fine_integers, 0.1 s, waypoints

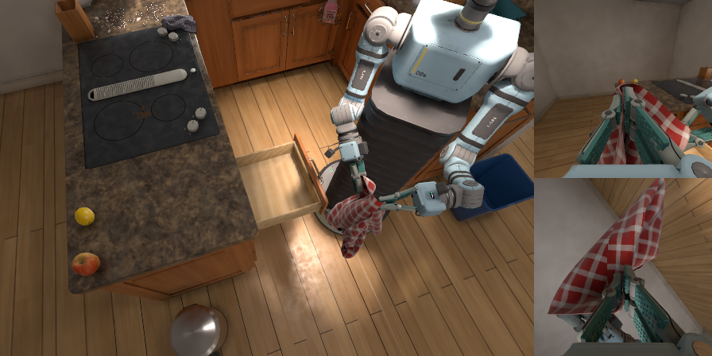R 449 -68 1129, 61 61 -51, -73 18 -66, 2. L 524 -5 1225, 53 -84 -7, -85 -53 -1, 3. Camera 923 -159 1970, -39 -20 -90, -45 89 0
44927,-6775,112949,-15477,14239,-536,169,52422,-464,122478,16729,-9294,15659,344

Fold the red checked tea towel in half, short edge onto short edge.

45166,-5232,111731,-15368,14768,-790,13,52938,-577,122259,17037,-8985,15942,0
